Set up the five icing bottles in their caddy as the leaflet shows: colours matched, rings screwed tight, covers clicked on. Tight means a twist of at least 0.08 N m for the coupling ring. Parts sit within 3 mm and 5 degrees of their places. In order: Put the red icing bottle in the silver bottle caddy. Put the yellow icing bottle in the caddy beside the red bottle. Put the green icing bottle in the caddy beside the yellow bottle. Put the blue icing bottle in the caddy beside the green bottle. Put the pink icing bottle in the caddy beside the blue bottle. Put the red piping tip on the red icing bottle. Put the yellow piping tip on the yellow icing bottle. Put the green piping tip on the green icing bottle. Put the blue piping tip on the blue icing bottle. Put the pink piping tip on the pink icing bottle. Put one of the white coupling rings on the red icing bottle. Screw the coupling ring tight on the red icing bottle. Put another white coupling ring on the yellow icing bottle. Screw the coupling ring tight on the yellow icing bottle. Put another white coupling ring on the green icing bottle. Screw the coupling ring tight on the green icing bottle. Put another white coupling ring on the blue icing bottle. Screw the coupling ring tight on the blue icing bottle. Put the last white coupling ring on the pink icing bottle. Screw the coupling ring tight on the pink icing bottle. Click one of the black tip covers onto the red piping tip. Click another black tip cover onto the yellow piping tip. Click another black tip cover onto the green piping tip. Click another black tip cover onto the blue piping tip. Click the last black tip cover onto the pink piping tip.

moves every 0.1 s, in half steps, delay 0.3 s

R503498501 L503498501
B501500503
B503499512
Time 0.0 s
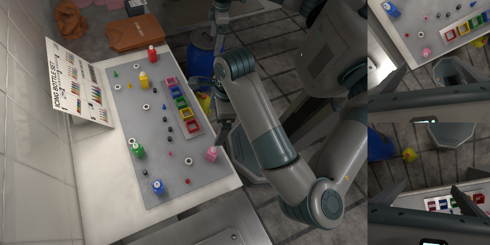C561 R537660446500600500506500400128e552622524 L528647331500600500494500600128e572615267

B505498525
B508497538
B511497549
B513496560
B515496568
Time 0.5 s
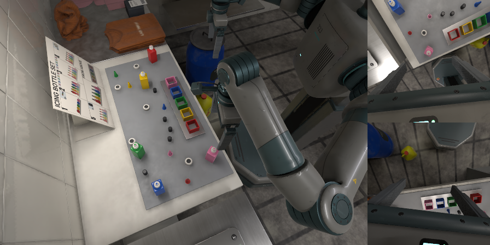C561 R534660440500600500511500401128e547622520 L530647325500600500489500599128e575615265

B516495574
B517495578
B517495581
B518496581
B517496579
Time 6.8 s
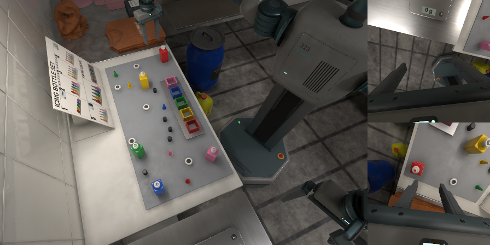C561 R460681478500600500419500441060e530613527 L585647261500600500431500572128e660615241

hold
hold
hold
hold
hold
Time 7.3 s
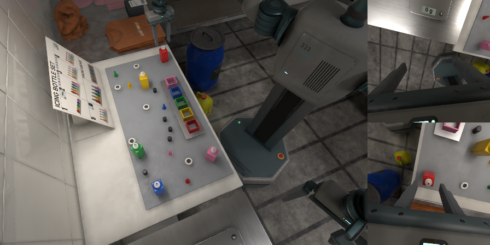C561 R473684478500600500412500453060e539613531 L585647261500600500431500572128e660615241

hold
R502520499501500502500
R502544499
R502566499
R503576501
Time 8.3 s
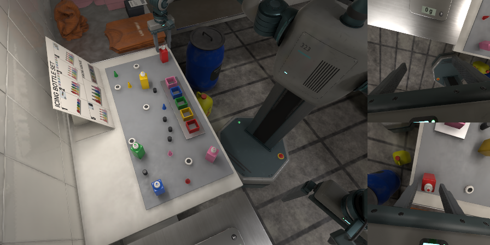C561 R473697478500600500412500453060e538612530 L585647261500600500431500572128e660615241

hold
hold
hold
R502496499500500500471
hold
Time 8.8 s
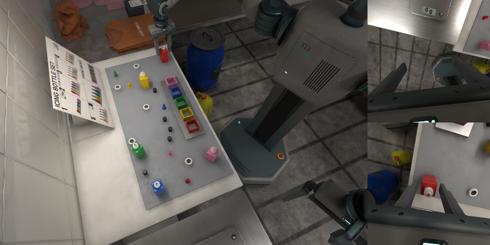C561 R473702478500600500412500453060e537614530 L585647261500600500431500572128e660615241

hold
R503498501
R505486497
R507466492
R514442469
R526424437500502500500
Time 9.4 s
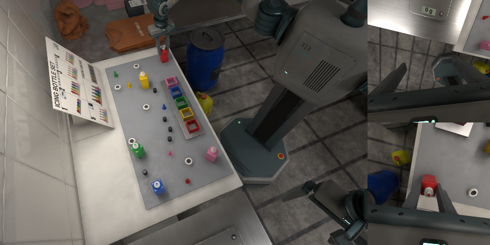C561 R473702478500600500412500453039e537614530 L585647261500600500431500572128e660615241

R537422401
R546432372e444510471
R552446356499502498500
R554460351499504498500
R554468348
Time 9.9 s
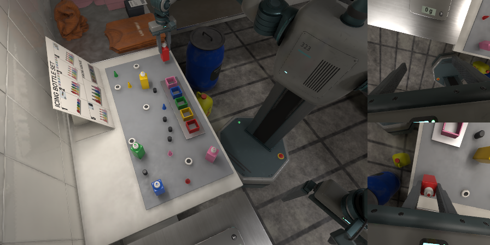C561 R476691470499600500412500453039e535613530 L585647261500600500431500572128e660615241

R556476347497504499500
R558480347498504501500
R558484347
R557488345500504500500
R557492345499504498500
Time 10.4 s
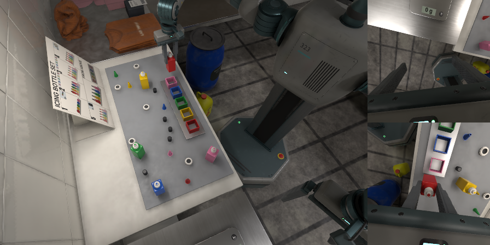C561 R486683440500600500411500455039e518615518 L585647261500600500431500572128e660615241

R557494345499504498500e390514346
R557498345497504499500e402508338
R555500346498504501500
R555504346498504501500
R556508347
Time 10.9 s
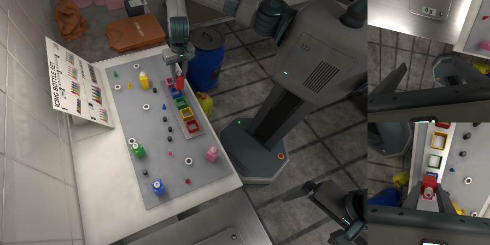C561 R497681408500600501409500458039e495619493 L585647261500600500431500572128e660615241

R554512351498504501500
R550518371
R539522400
R527520436e492512426
R514514469
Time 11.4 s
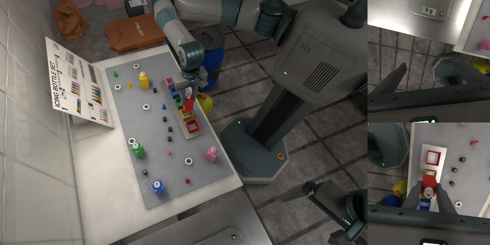C561 R508683377500600501408500460039e480621457 L585647260500600500431500572128e660615241

R506504488
hold
hold
hold
hold
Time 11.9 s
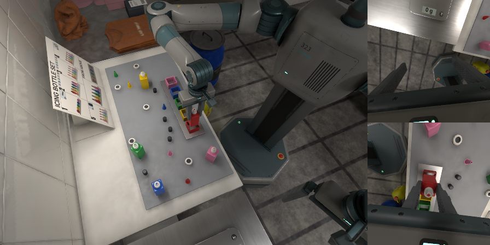C561 R513687363500600500408500461039e478623440 L585647260500600500431500572128e660615241

hold
R500498504
hold
hold
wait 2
R502512499
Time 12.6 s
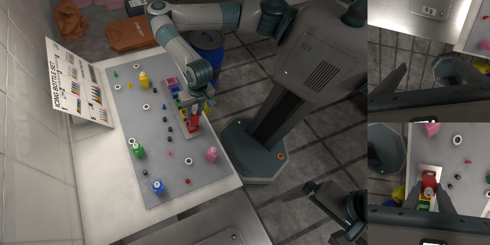C561 R513687363500600500408500461039e478623441 L585647260500600500431500572128e660615241

R504526498501502497500
R504542498
R504546498
R503542501
R503534501
R504526503
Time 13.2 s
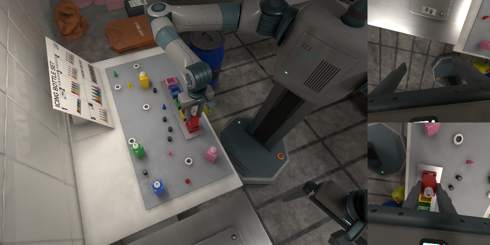C561 R513690363501600500408501462039e478625440 L585647260500600500431500572128e660615241

R503520501500500500500
hold
R503506501
hold
hold
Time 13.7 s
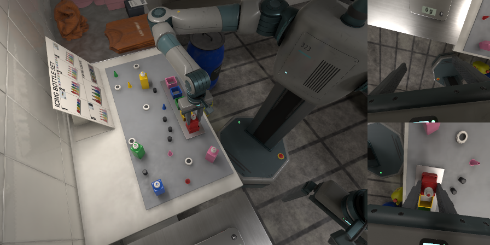C561 R513698363500600500408500462039e478630440 L585647261500600500431500572128e660615241

R501500502500500500521
hold
hold
hold
R503486501
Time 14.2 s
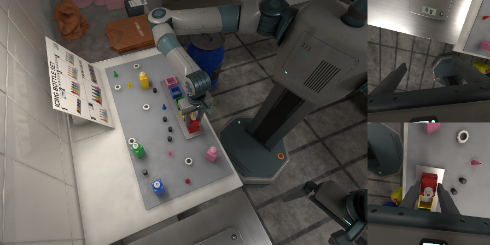C561 R513699363500600500408500462060e478630440 L585647260500600500431500572128e660615241

R504464503
R502436504
R498414505e494452505
R483406521
R461412543500502500500
R434428571500504500500
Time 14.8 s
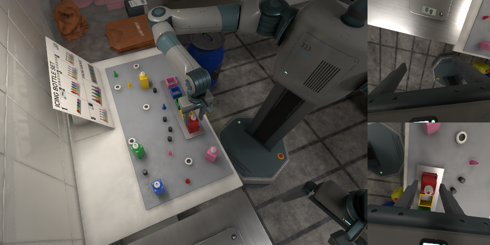C561 R513695363500600500408500462060e478628440 L585647260500600500431500572128e660615241

R412448595500506500500
R399466610500508500500
R394480617500510500500
R392490617500510500500
R392496617501510502500
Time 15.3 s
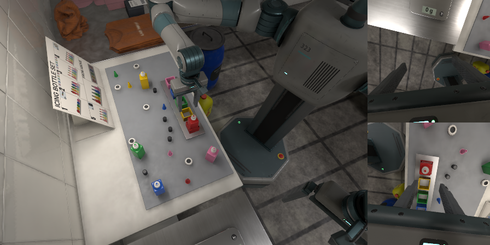C561 R504678372500600500407500463060e479619453 L585647260500600500431500572128e660615241

R391500616501510502500e544494603
R389504616501510502500e544492592
R389508616501510502500
R392514617501510502500
R394518614501510502500
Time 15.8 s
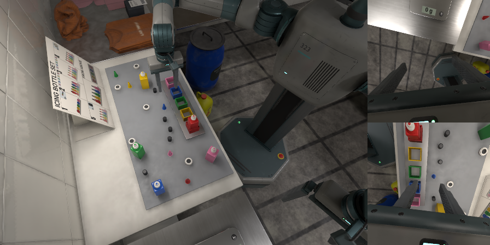C561 R482676395501600499405500470060e488618480 L585647261500600500431500572128e660615241

R397524610501508502500
R410528595501506502500
R431530574501504502500
R457526549
R478516524501502502500
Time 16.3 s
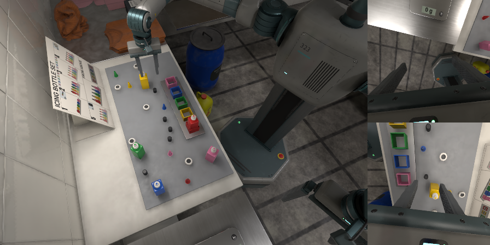C561 R459679418501600499403501476060e496618495 L585647261500600500431500572128e660615241

hold
hold
hold
R504496500501500502500
hold
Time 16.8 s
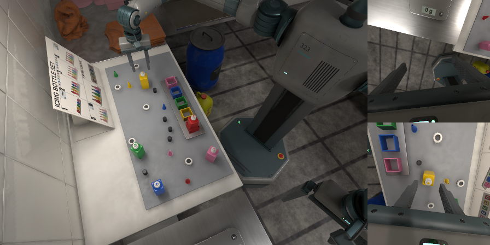C561 R449684429501600499402501478060e499618498 L585647261500600500431500572128e660615241

R505508497
R506530495501498502500
R506554495
R505572496
R504574498
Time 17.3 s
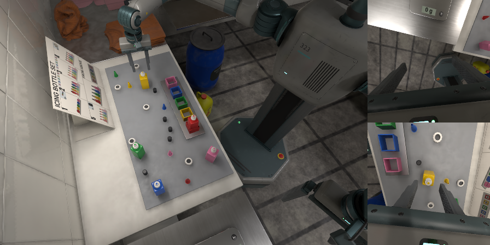C561 R449685428500600500402500478060e499618498 L585647261500600500431500572128e660615241

R504566498500500500500
R503548501
R503526501
hold
hold
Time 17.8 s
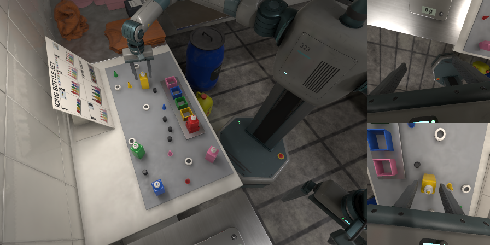C561 R450699428500600500403500477060e498621497 L585647261500600500431500572128e660615241

hold
hold
hold
R504498498
hold
hold
R504496500500500500471
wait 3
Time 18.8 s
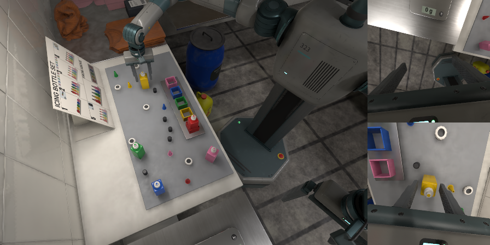C561 R450702428500600500403500477060e498621497 L585647261500600500431500572128e660615241

R503484501
R503462501
R514438491
R532420474500498500500
R560418449500496500500
R587426426500494500500
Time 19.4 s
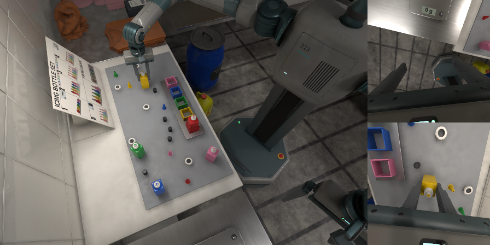C561 R450700428500600500403500477039e498621497 L585647261500600500431500572128e660615241

R606444410499492498500e475490465 Le498502501
R617458401499490498500
R622472398499488498500
R624482397499488498500
R624488397499488498500e452502417
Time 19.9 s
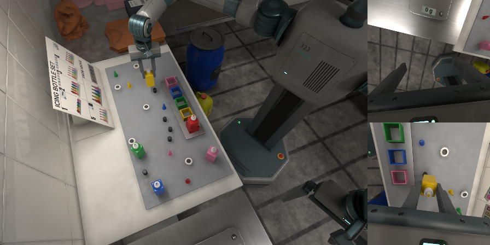C561 R462686418499600500403499475039e497619496 L585647261500600500431500572128e660615241

R623494395499488498500
R622500398500488500500
R619508400500490500500
R605516413499492498500
R581524433499494498500
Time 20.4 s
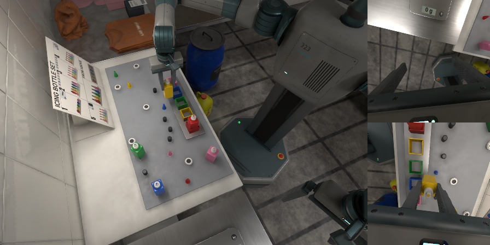C561 R486682397500600500406499467039e489619482 L585647261500600500431500572128e659616241

R554524459
R528516480
hold
hold
hold
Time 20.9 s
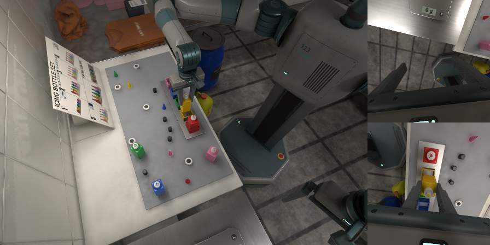C561 R505686380500600500408500462039e481622462 L585647260500600500431500572128e659616241

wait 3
R501498502
hold
hold
R501512502
R500528500
R502542499
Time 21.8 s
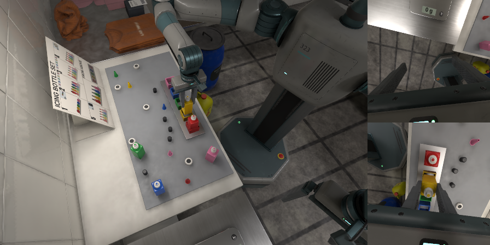C561 R506687379500600500408500462039e481623461 L585647261500600500431500572128e659616241

R502546499
R503540501e501514493
R501534502
R501526502
R501520502
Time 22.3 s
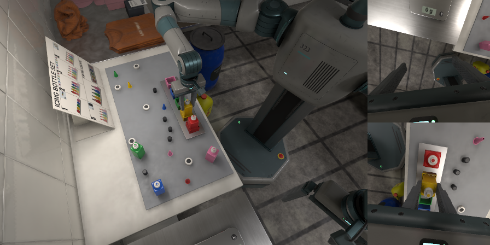C561 R506693379500600500408500462039e481625460 L585647261500600500431500572128e659616241

hold
hold
hold
R501502502502500499521
hold
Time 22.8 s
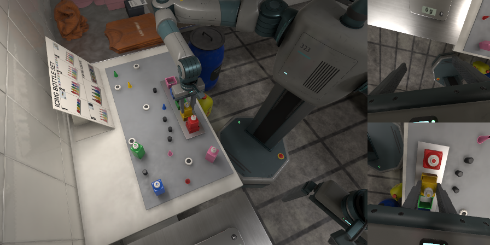C561 R506698379500600499408500462039e481627461 L585647261500600500431500572128e659616241

hold
R503498501
R503494501
R503474501
R503450501498500501500
R503420501
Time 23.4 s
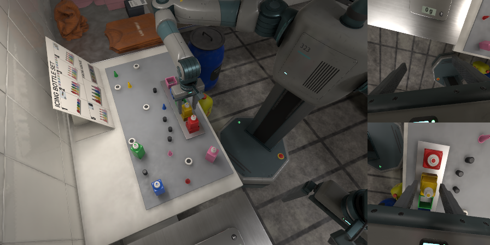C561 R506699379501600500408501462060e481628460 L585647261500600500431500572128e659616241

R500402500
R488406488500496500500
R469420472501490502500
R440444444501480502500e488474446
R413460419500470500500e485482432
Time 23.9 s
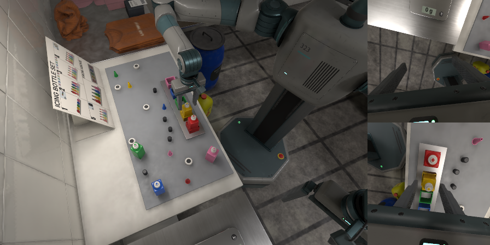C561 R506689379500600499408500462060e481623461 L585647261500600500431500572128e659616241

R397476403502462499500e484486415
R387488396500454500500
R385496393499450503500
R383502392499448503500
R383508392499448503500
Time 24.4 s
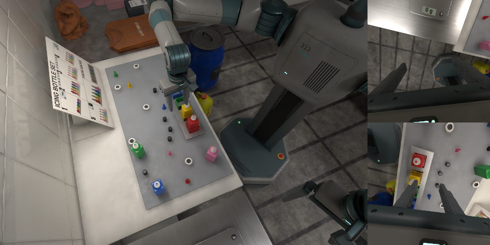C561 R494677368501600500414501449060e479618451 L585647261500600500431500572128e659615241

R383514392499448503500
R387522396497452504500
R394528402497460504500
R415532423498470505500
R439534445500480504500
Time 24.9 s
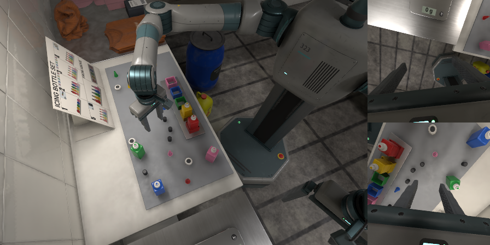C561 R470677346502600501438501422060e477618430 L585647261500600500431500572128e659615241

R464526471
R483514488
hold
hold
R501498502498500501500
